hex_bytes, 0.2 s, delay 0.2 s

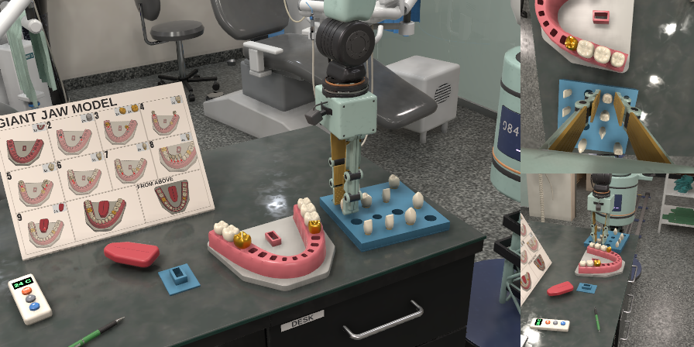R 141 636 1136, 0 100 0, -32 0 95, 36. Base. Camera 689, -3 45 89, 100 6 0

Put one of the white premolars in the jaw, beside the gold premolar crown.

800800800800800800FF8800800800
